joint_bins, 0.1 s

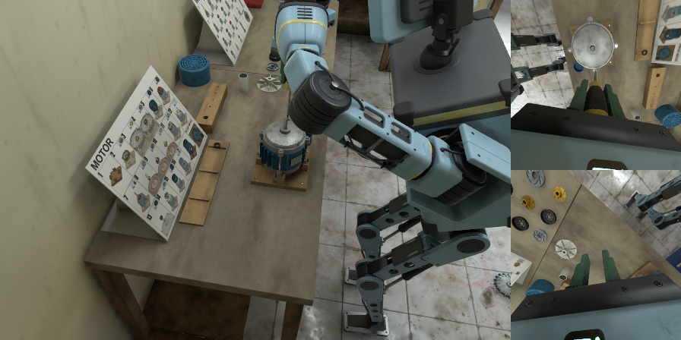R joints 146 71 -100 119 109 -103 -1, 395 -352 233, 0 0 -100, -77 64 0, 24. L joints 140 4 -87 82 113 -101 -28, 439 -38 288, 2 6 -100, 94 -33 0, 29. Torso joints 423. Base. Camera 374 877 927, 12 -66 -74, -98 -18 1

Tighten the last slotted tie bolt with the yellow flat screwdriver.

128 128 128 128 128 128 128 55 125 128 132 129 123 127 87 0 128 128 128 128
